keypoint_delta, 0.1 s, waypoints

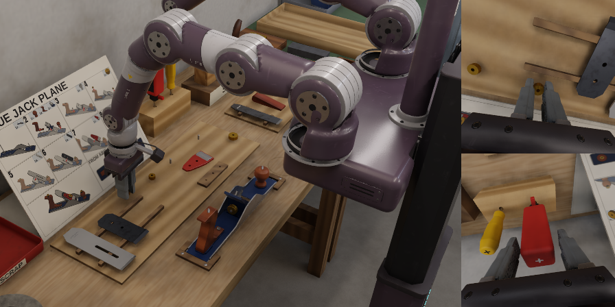R -174 785 1463, -31 94 17, -50 0 -87, 62. L -210 943 1110, 0 100 0, -45 1 -89, 17. Base. Camera 1836, 3 59 81, 100 -5 0

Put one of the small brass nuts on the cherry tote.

R507440479500501499500500499 L529475480517499501487499498 B500501500
